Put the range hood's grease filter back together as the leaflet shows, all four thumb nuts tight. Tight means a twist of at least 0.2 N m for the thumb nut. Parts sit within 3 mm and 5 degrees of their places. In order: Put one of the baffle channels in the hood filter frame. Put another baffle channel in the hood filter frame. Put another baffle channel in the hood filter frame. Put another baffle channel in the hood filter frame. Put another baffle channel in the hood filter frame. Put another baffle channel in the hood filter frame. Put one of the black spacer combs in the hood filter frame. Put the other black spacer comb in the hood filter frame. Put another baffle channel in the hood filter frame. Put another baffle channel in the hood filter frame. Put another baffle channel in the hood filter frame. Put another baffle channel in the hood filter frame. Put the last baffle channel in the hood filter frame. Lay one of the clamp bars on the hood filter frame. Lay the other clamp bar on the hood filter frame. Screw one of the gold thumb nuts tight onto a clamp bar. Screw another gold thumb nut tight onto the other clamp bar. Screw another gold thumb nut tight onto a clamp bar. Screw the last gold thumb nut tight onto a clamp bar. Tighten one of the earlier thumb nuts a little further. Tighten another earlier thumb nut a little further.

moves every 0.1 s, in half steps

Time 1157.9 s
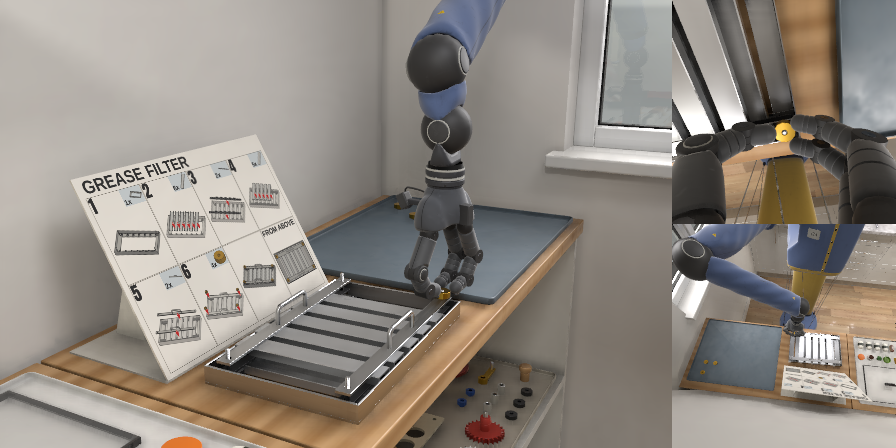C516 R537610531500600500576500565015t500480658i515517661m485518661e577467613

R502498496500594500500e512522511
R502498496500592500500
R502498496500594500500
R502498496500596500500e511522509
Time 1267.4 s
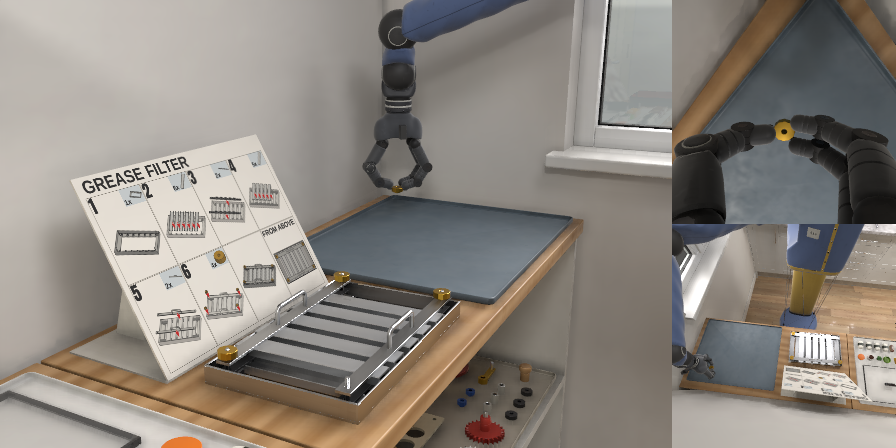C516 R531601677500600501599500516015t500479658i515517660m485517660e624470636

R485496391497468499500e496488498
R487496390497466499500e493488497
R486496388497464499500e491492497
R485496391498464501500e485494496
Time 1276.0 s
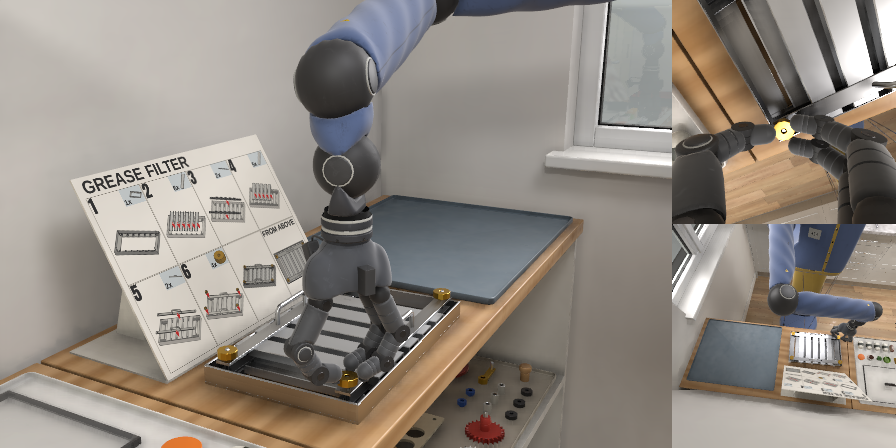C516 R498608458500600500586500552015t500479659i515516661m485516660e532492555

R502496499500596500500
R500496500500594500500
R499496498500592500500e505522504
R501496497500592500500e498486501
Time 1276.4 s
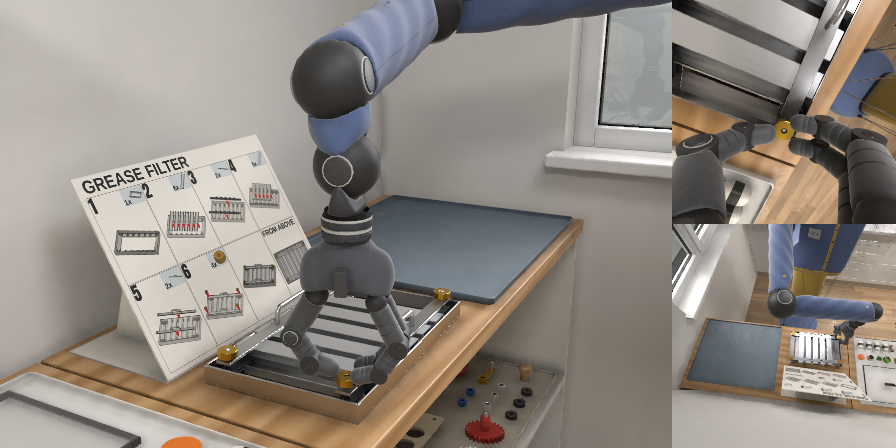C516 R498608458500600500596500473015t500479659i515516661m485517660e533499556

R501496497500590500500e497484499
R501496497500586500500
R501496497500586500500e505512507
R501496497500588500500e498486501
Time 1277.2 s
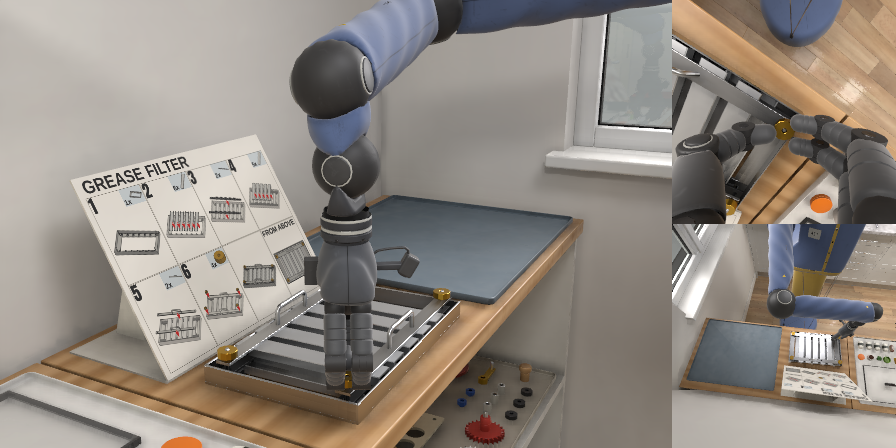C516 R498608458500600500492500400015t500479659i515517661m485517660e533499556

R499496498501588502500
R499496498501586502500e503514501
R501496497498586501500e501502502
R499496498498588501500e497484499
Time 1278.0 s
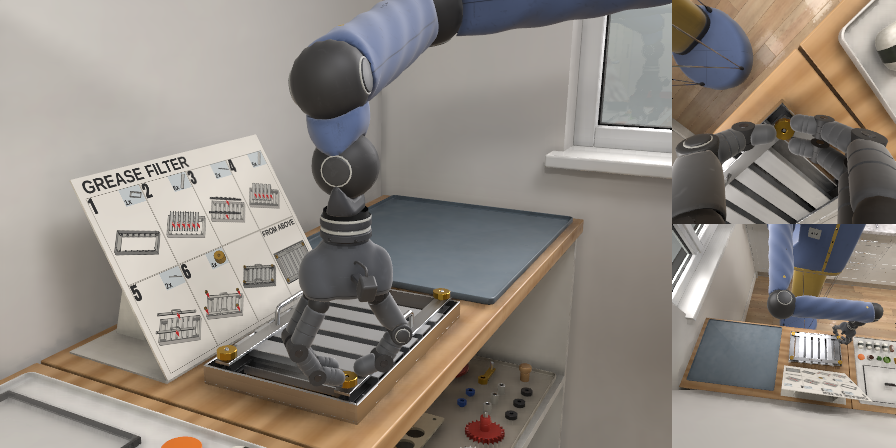C516 R498608458500600500401500486015t500479659i515516661m485517660e534500556

R500496500500550500500
hold
R502496499501502502500
hold
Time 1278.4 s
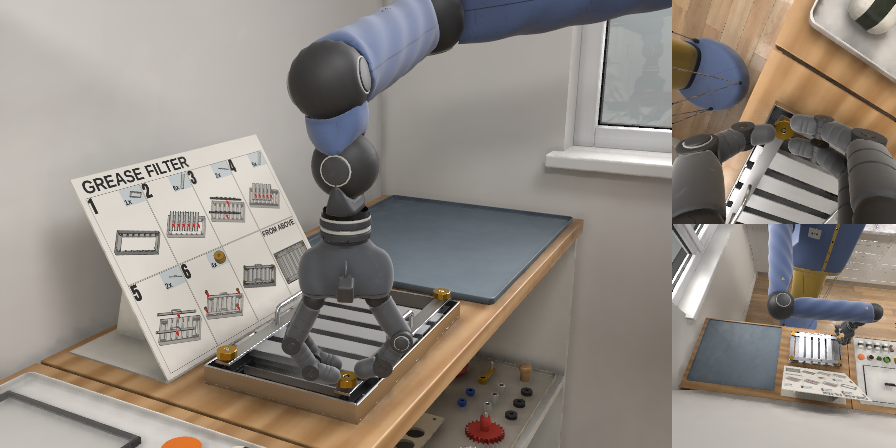C516 R498608458500600500400500509015t500479659i515516661m485516660e534503556

hold
R502500499t500506496i500496498m500496497e497486499
R502502499500494500500t500502499i500499499m500499499e493468497
R502502499500466500500t500499500i500501500m500501500e492454498
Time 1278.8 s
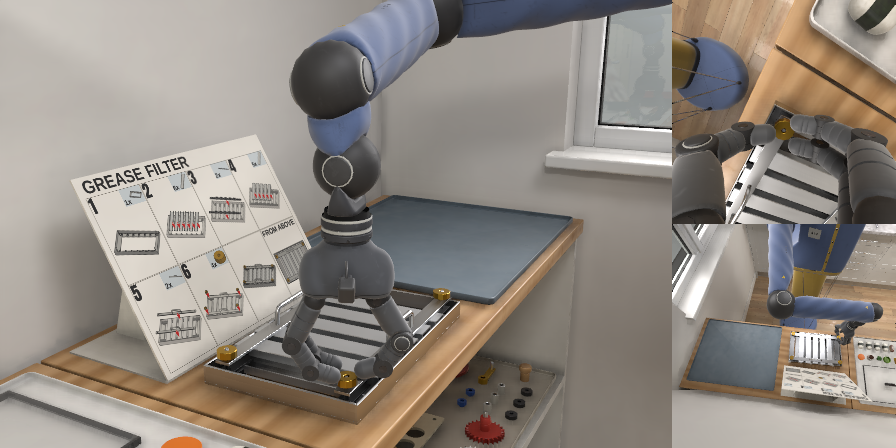C516 R498608458500600500400500508015t500479659i515517660m485517660e533499556

R502500499500436500500t500497500i500502500m500502500
R502500499502420499500t500496500i500504500m500504500e494468495
R502500499502410499500i500504500m500504500
R501498497500404500500t500499500i500504500m500504500e495464496
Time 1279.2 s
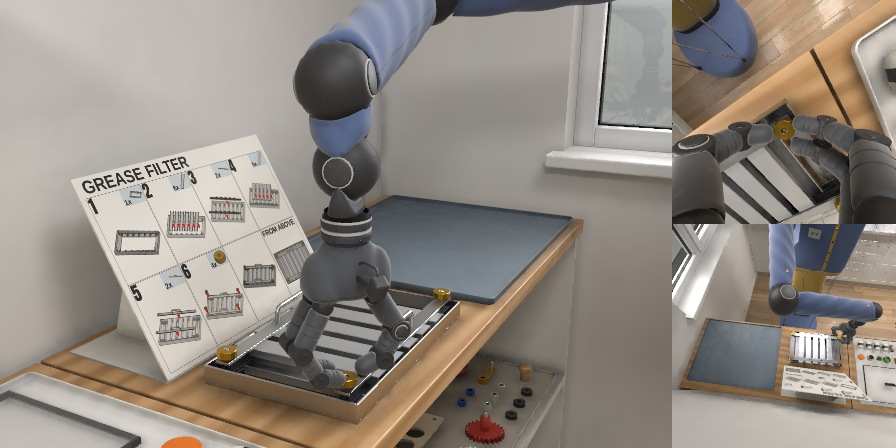C516 R498609458500600500412500453022t500475659i515520660m485520660e531491554

R502498496499402498500t500501500
R503498498502404499500m500501500
R502498499500404500500e492462491
R502498499500404500500
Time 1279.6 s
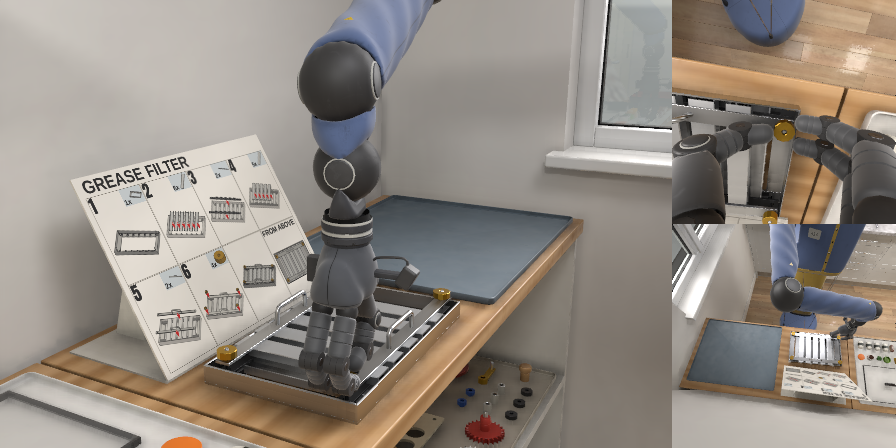C516 R498609458500600501459500409023t500476659i515522661m485522660e530482552

R500496500500408500500
R502498499499412498500e499484496
R502498499500412500500
R502498499500410500500
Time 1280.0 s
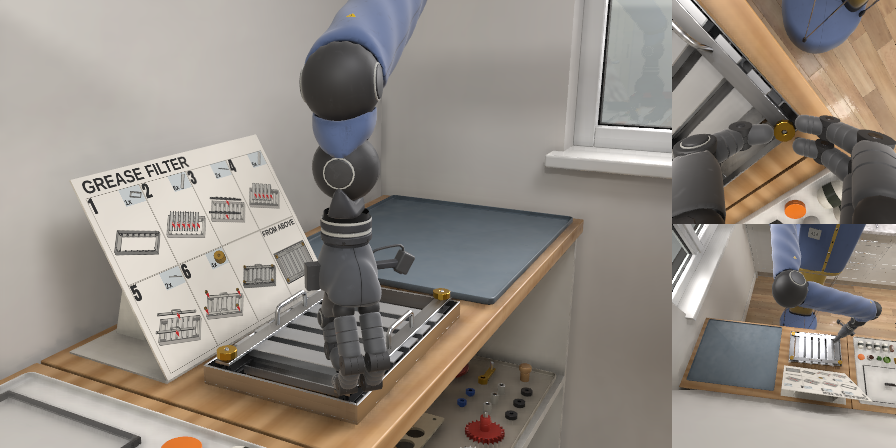C516 R498609458500600500536500407023t500476659i515522661m485522660e529476550

R501496497500406500500
R501498497502404499500
R501498497500404500500e495460479
R502498499500404500500
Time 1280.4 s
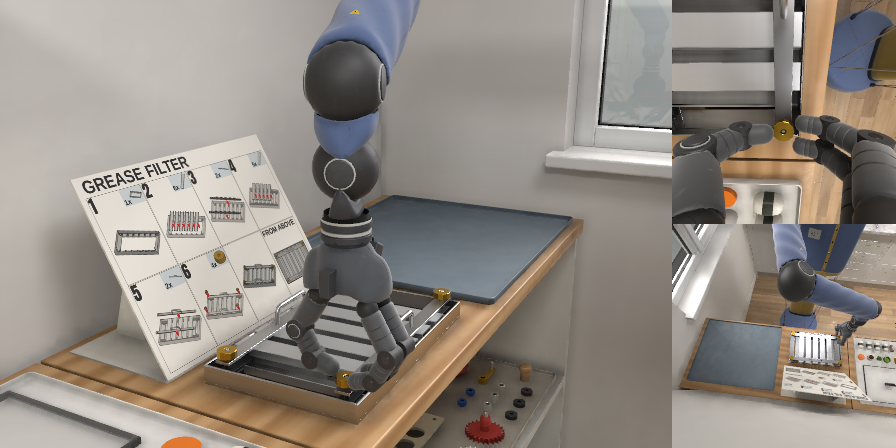C516 R498609458500600500589500454023t500476659i515522661m485522660e528467546

R502498499500402500500
R502498499500400500500e497456475
R502496499500398500500
R502496499500398500500
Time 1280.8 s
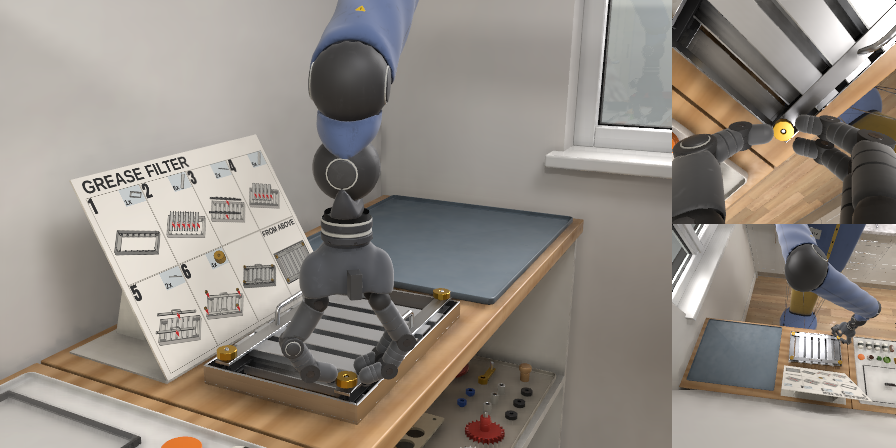C516 R498609458500600500596500529023t500476659i515522661m485522660e527457539

R502498499500398500500e499454467
R502498499500400500500
R502498499500400500500
R502498499499400498500e502458460
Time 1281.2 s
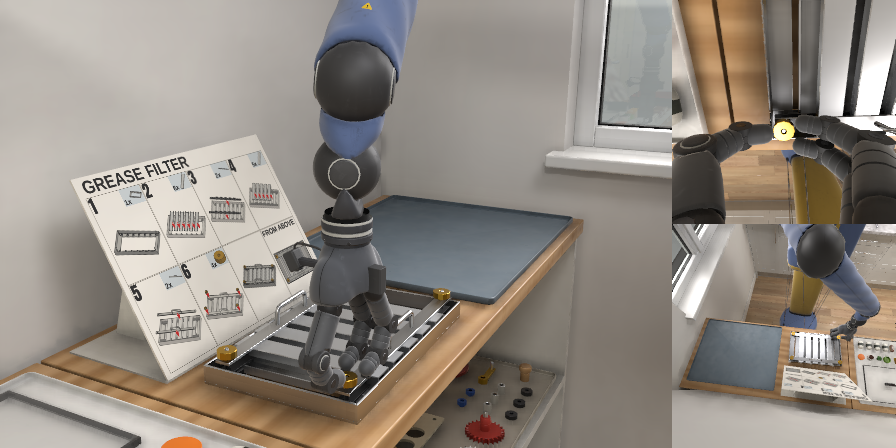C516 R498609458499600500556500583023t500476659i515522661m485522660e527447531

R503498501499398498500
R502496499500402500500
R502496499500410500500
R502498499500416500500e500492490
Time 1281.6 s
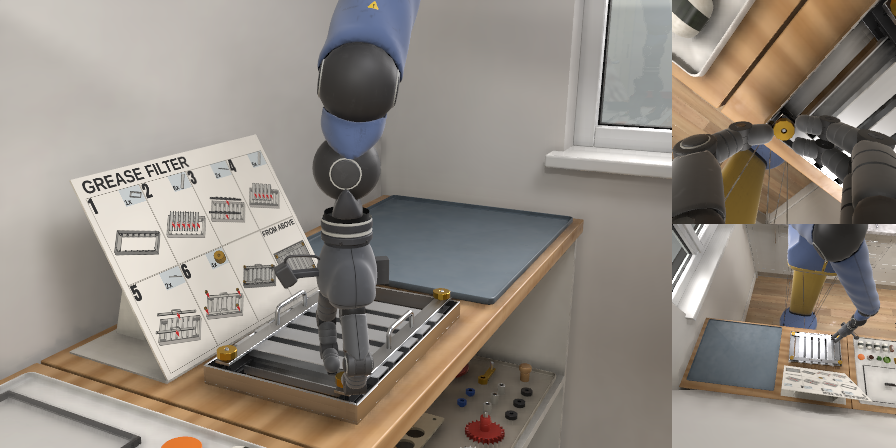C516 R498609458500600500484500599023t500476659i515522661m485522660e528438521

R501498502500418500500e499510513
R501498502500418500500e499506506
R500498500500418500500e499506506
R502498499500420500500e500500500
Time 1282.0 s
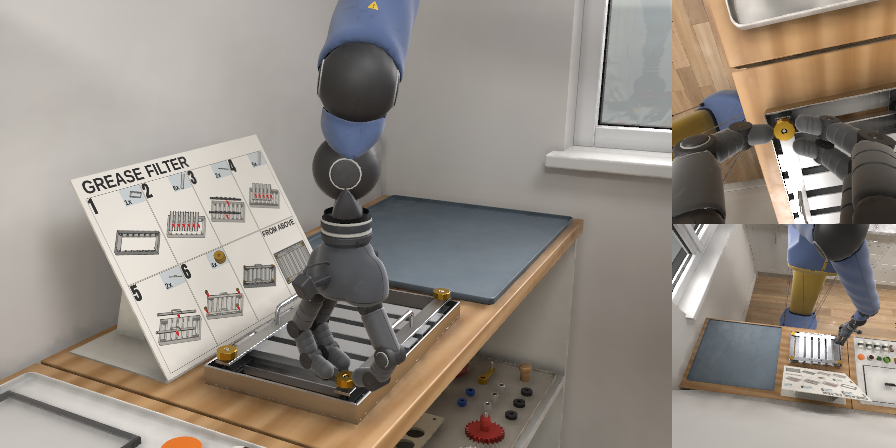C516 R498609458500600500423500564023t500476659i515522661m485522660e528438522

R502498499500420500500e499508506
R503496498500438500500e500506510
R502498499500470500500
hold
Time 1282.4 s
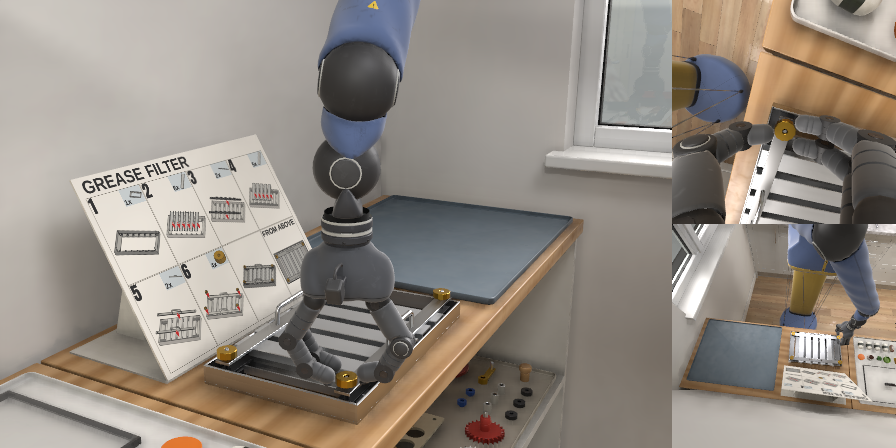C516 R498609458500600500403500525023t500476659i515522661m485522660e528438522

R502498499
hold
Rt500506500i500494500m500495500
hold
Rm500495500
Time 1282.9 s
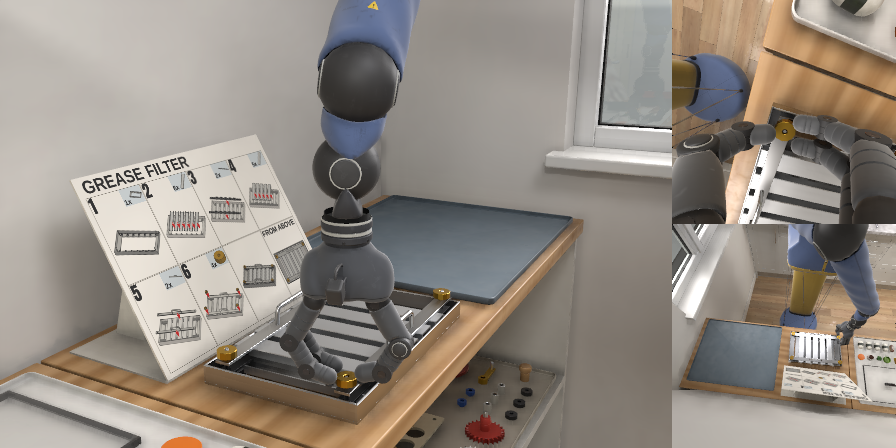C516 R498609458500600500403500525016t500479659i515518661m485519660e528438522

Rt500499499i500494499m500495500
Rt500501498i500498498m500498499
Rt500504497i500496497m500497498
Rt500508496i500495497m500496497
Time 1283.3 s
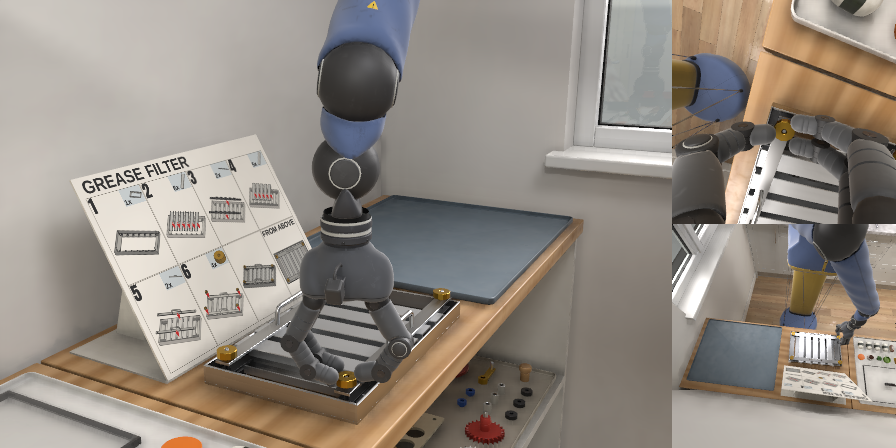C516 R498609458500600500403500526016t500479659i515517661m485517661e528438522

Ri500494497m500495497
R502498499500524500500i500493497m500494497
R502498499500564500500
R502498499500592500500
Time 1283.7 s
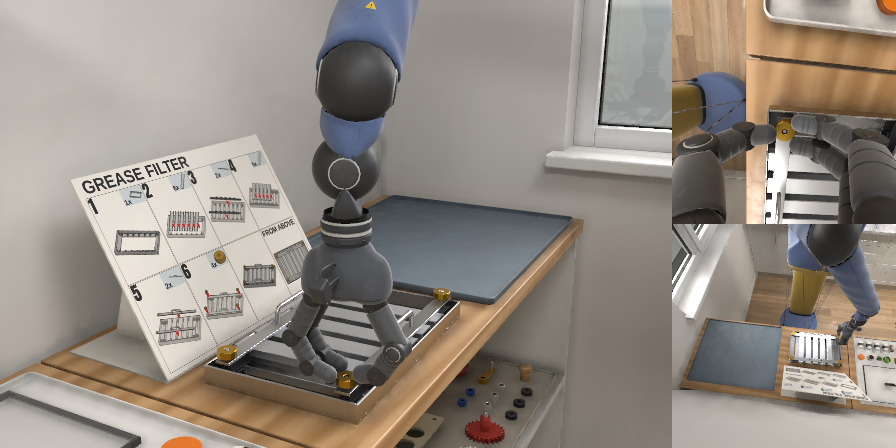C516 R498609458500600500416500555015t500480658i515518661m485518660e527441526

R502498499500600500500
R502498499500602500500
R502498499501600502500
R502498499501602502500
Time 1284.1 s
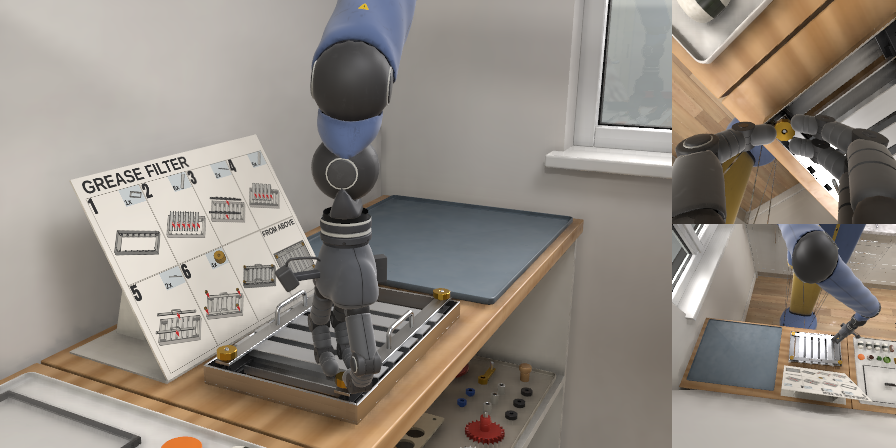C516 R498609458500600500469500595015t500479659i515517661m485517660e527452535

R502498499500602500500
R502498499500600500500
R503498498500600500500
R502498499501602502500e503546525
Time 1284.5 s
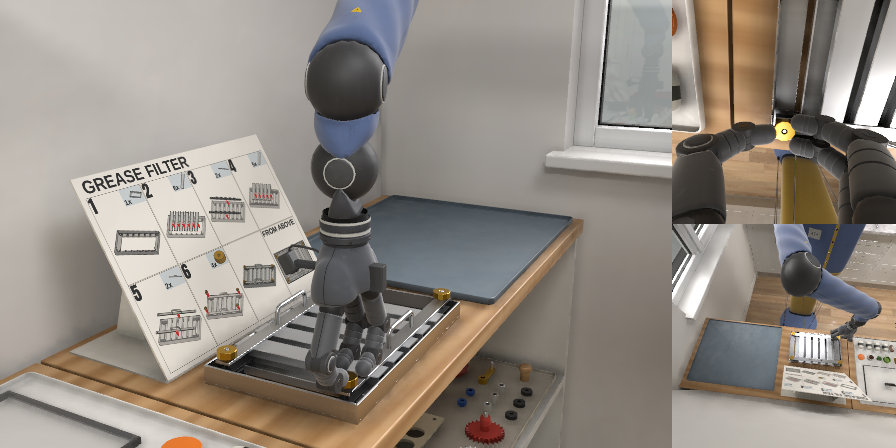C516 R498609458500600500554500584015t500479659i515517661m485517660e528463544

R502498499501598502500
R501498497500596500500
R502498499500598500500
R502498499500596500500
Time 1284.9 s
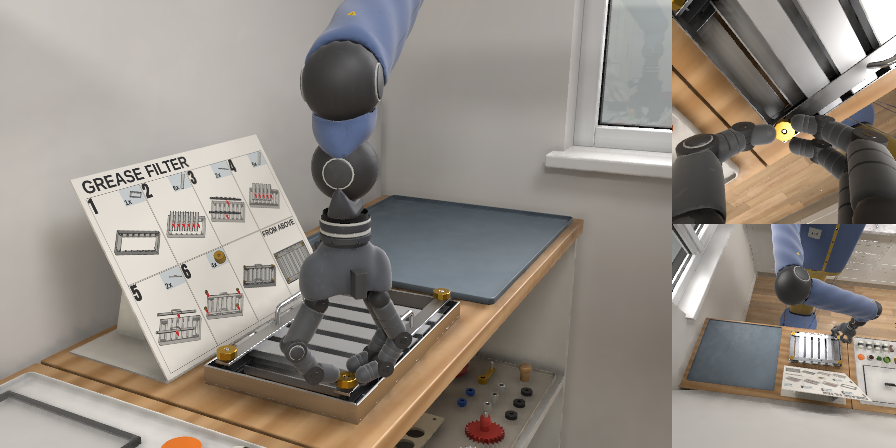C516 R498609458500600500597500525015t500479659i515517661m485517660e529473548

R501498497500594500500e504538517
R501496497500596500500
R501496497501596502500
R501496497501596502500
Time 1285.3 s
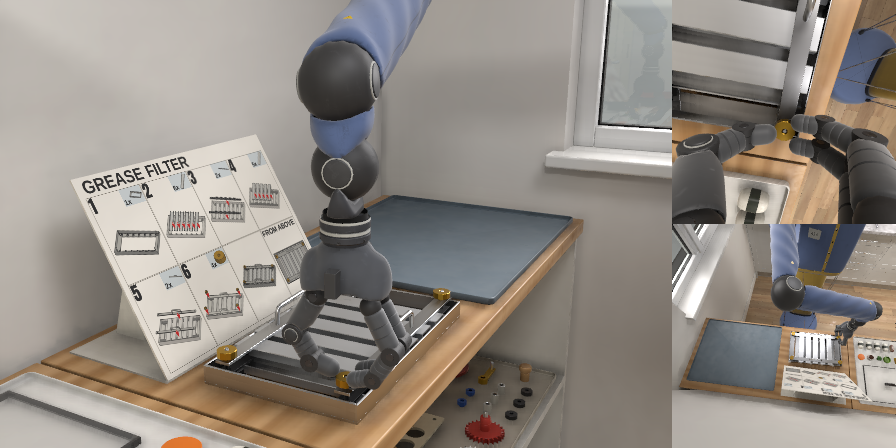C516 R498609458500600500589500454015t500480659i515517661m485517660e530482552

R501498497498596501500e507538514
R501498497498596501500
R501496497500598500500
R501496497500596500500
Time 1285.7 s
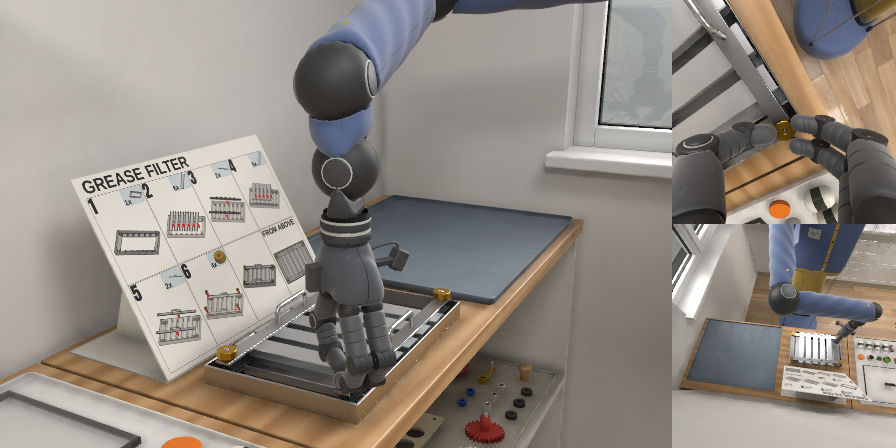C516 R498609458500600500534500406015t500480659i515517661m485517661e531490554

R501496497500596500500
R501496497500598500500e506530505
R501496497500596500500
R501496497500592500500
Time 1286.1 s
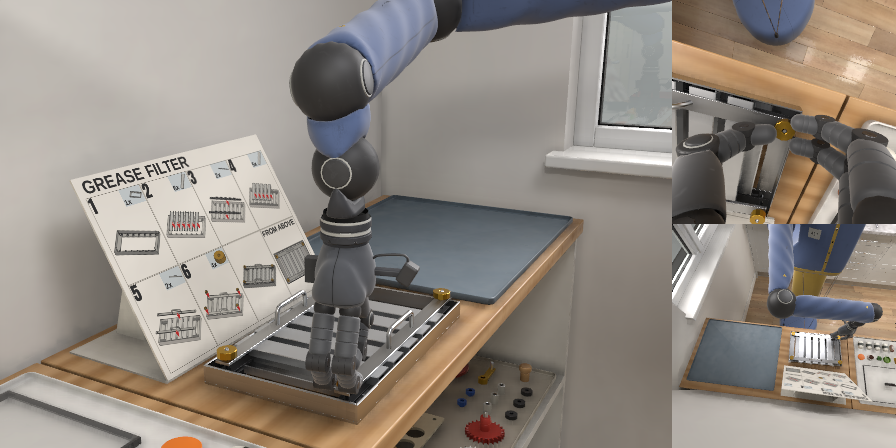C516 R498609458500600500462500407015t500480659i515517661m485517660e533498556

R501496497500588500500e502506503
R501496497501586502500e496482498
R501496497501590502500e500498500
R499496498500594500500
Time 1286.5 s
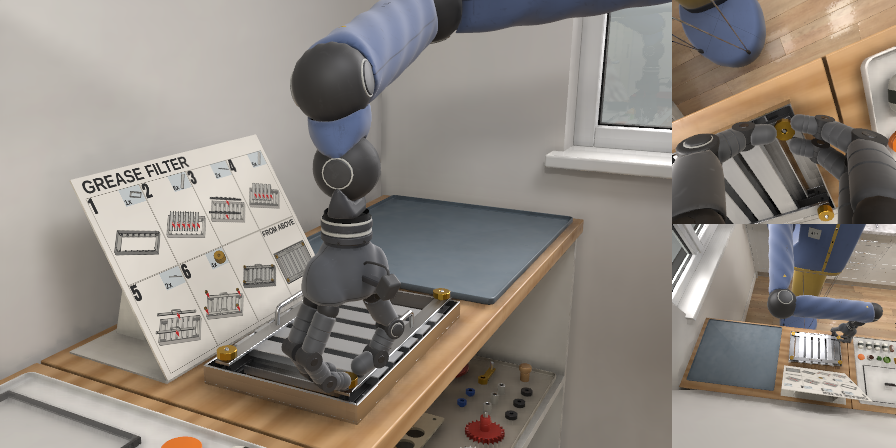C516 R498609458500600500412500452015t500479659i515517661m485517660e533498555

R500496500498592501500e507526507
R502496499498588501500e499490503
R502498499500570500500e497476502
R501496497500536500500t500507497i500493495m500494496
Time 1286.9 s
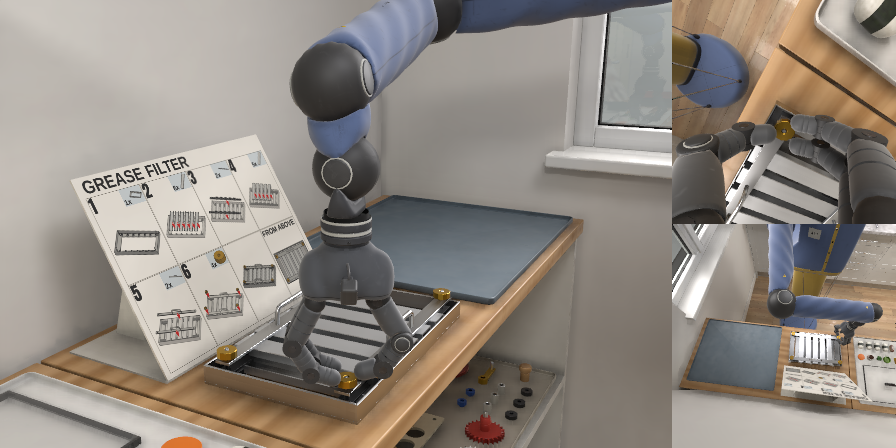C516 R498609458500600500400500508015t500479659i515517661m485517660e533498556

hold
hold
R499500498t500505498i500494496m500495497e498486501
R501500497500494500500t500502499i500498499m500498499e493468493
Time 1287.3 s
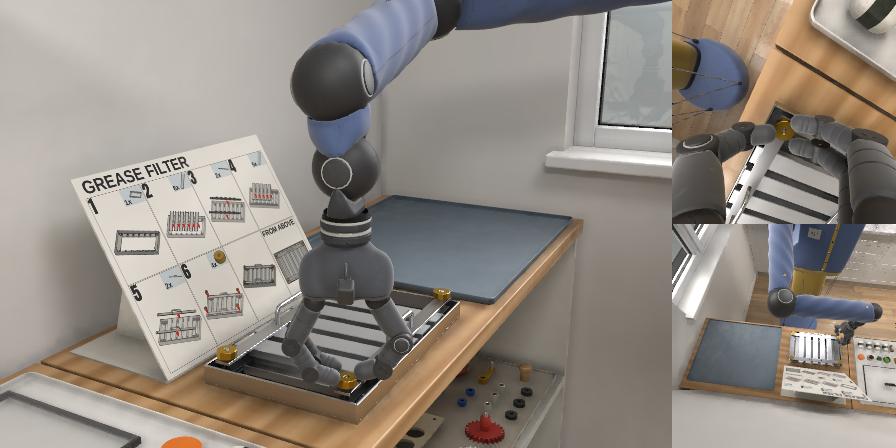C516 R498609458500600500400500509015t500479659i515517661m485517660e533497556

R501500497500466500500t500499500i500501500m500501500e490456490
R501500497500436500500t500498500i500502500m500502500
R502500499500420500500t500496500i500504500m500504500e494464495
R500500500500410500500i500504500m500504500
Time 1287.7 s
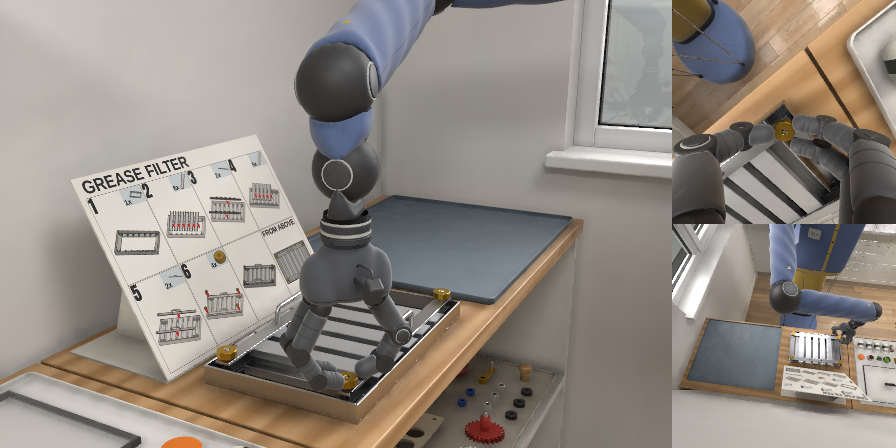C516 R498609458500600500408500461021t500476659i515519661m485520660e531488554

R501498497500406500500
R502498499500404500500i500503500m500502500
R502498499500404500500t500501500i500501500m500501500e494456487
R502498499500408500500e496466491
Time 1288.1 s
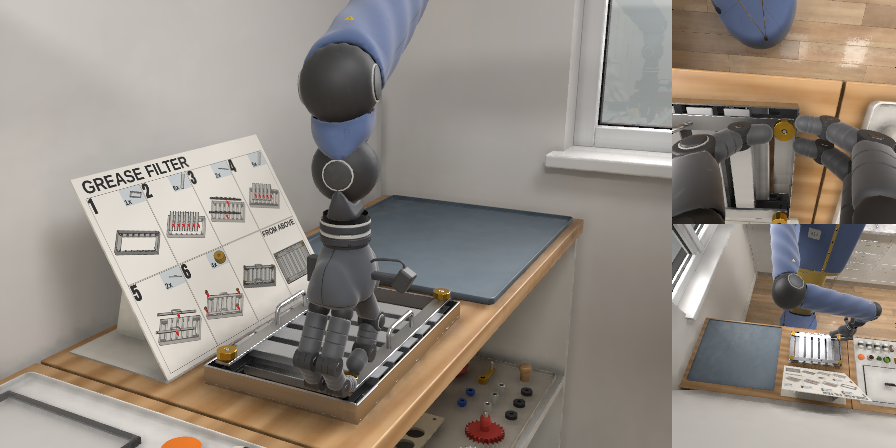C516 R498609458500600500458500409024t500475659i515522661m485522660e530479551

R502496496500414500500e498484497
R503498498500412500500t500501500
R500496500500410500500
R502500499500404500500i500500499e496464483
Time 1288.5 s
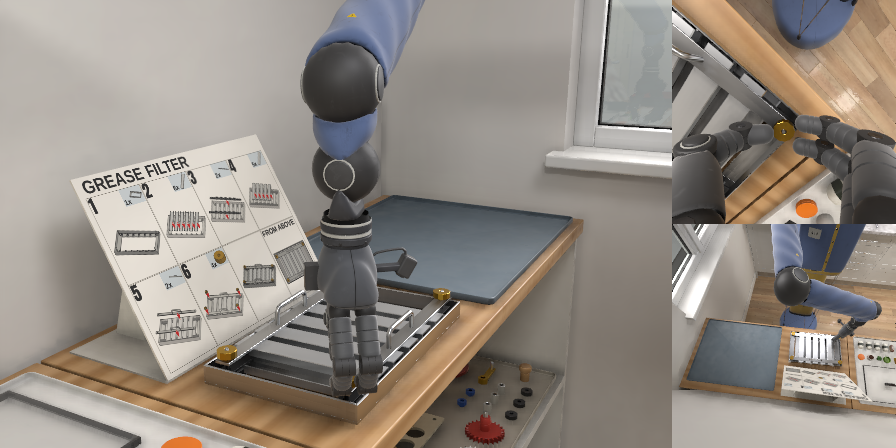C516 R498609458500600500525500403023t500477659i515522661m485522660e529474549

R502498499500402500500
R502498499500400500500e496454476
R501496497500400500500
R502498499500400500500
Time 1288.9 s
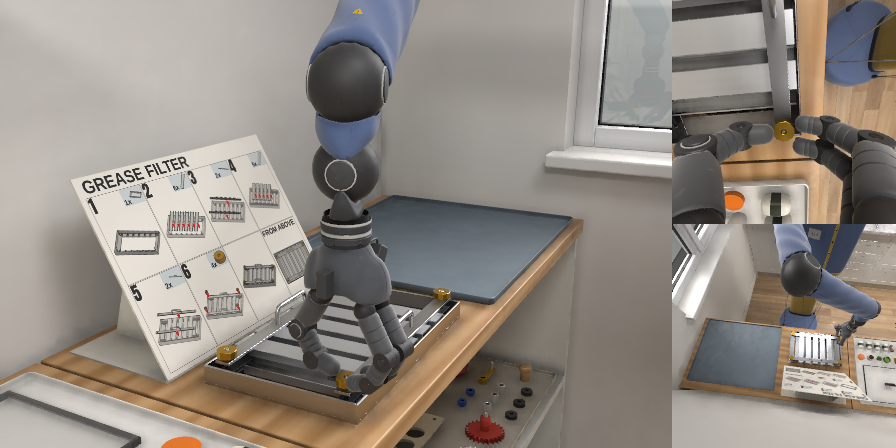C516 R498609458500600500585500448023t500477659i515522660m485522660e528463544

R502498499502398499500e496458469
R502498499500400500500
R502498499500400500500e498454470
R503498498500400500500
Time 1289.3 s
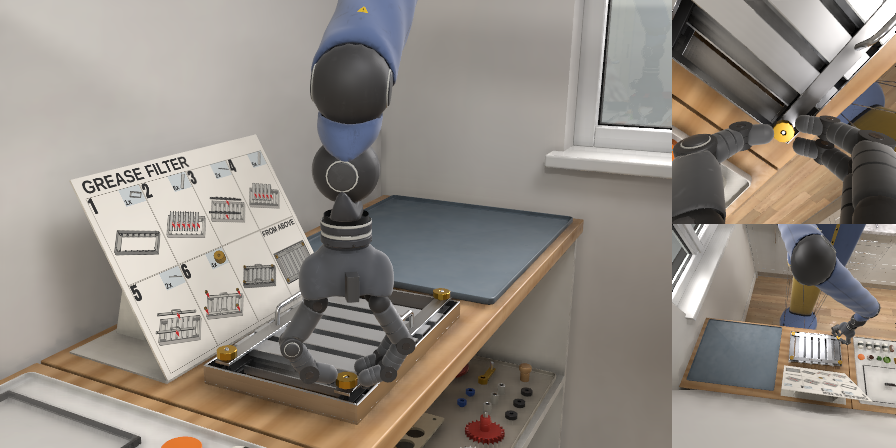C516 R498610458500600500599500513023t500477659i515522660m485522660e527453536

R501496497500400500500e500454461
R502498499500398500500
R502498499499398498500
R502498499499400498500e502458457
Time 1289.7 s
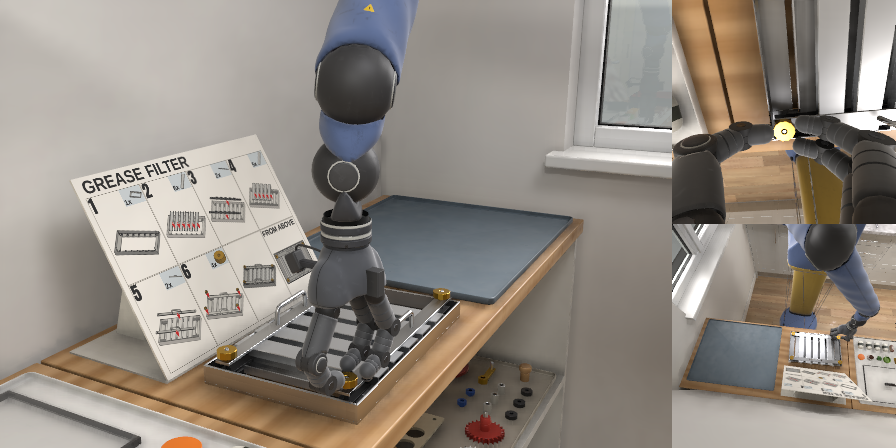C516 R498609458500600500561500579023t500477659i515522660m485522660e527444527

R501498502500406500500e502466464
R502496499500412500500e502484482
R502498499500418500500e500506507
R501498502500420500500e501502504
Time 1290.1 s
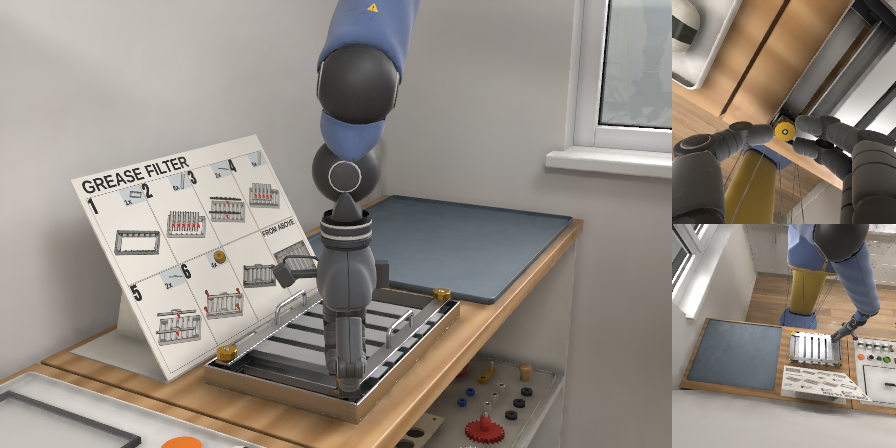C516 R498609458500600500489500599023t500477659i515522660m485522660e527439522

R501498502500420500500e500506510
R502496499500420500500e499502503
R502498499500418500500e499504506
R502498499500418500500e499502503
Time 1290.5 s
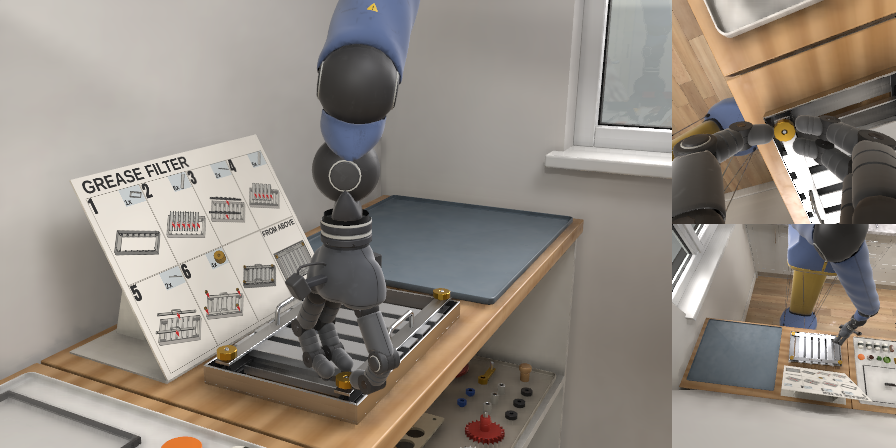C516 R498609458500600500433500574023t500477659i515522660m485522660e527439522

R502498499500420500500e499504503
R502498499500420500500e499504503
R502498499500428500500
R502498499500460500500
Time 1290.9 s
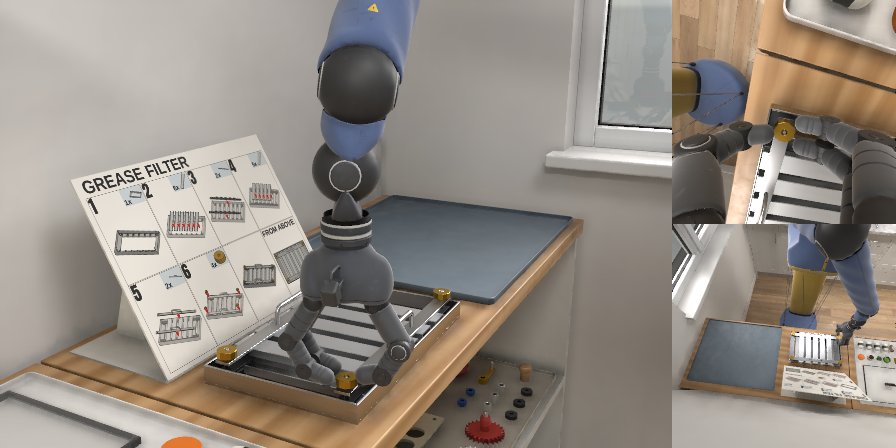C516 R498609458500600500405500532023t500477659i515522660m485522660e527438521

hold
hold
hold
Rt500505500i500495500m500495500
hold
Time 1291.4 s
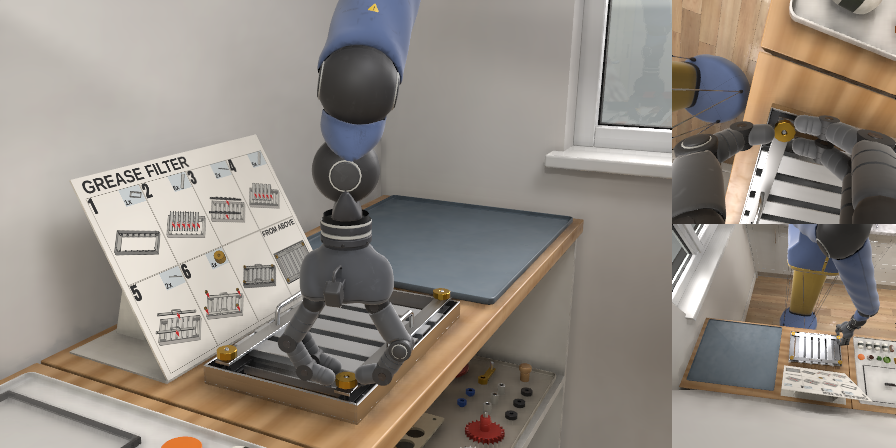C516 R498609458500600500404500527019t500478659i515520660m485520660e528437520

Rt500499500m500495500
Rt500498499i500495500m500495499
R500498500i500495500m500500499
Rt500501499i500501500m500499499
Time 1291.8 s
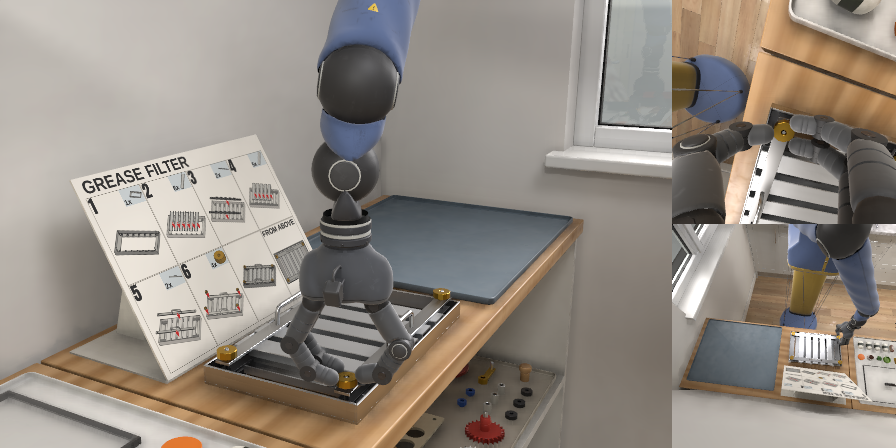C516 R497609458500600500404500527017t500477658i515516660m485517660e528437520

Rt500504499i500499499m500498499
Rt500506498i500498498m500496499
R502498499500512500500i500497498
R502498499500550500500i500496498m500495498
R502498499500586500500
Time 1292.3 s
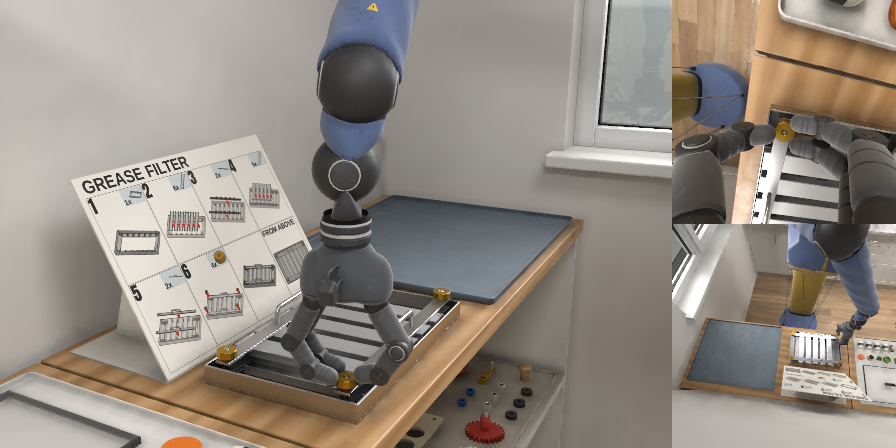C516 R498609458500600500410500543015t500479658i515517660m485518661e527439523

R503500501500600500500m500494497
R503500501500602500500t500505498i500495498m500493497
R503498501501602502500i500495497m500493496
R503498501501602502500
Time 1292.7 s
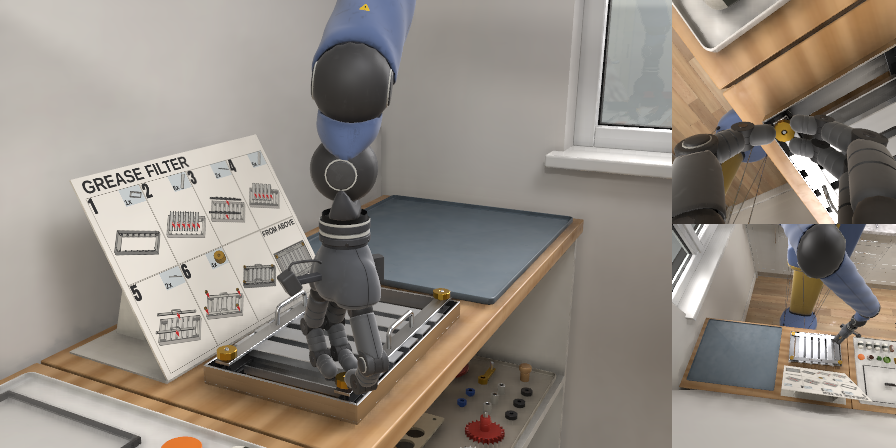C516 R498609458500600500465500594015t500479658i515516660m485517661e527449533

R503500498500602500500t500506497m500493496
R503498498500600500500
R503498498501600502500e503544532
R503498498501600502500
